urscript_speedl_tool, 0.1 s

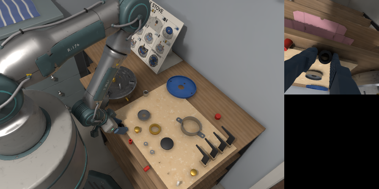R -110 872 524, 37 86 34, -60 -6 80, 35. Camera 893, 0 78 62, 100 1 0

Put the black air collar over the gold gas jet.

speedl(in_tool([0.002, 0.001, 0.009, 0.00, 0.00, 0.00]), a=5)
rq_move(157)
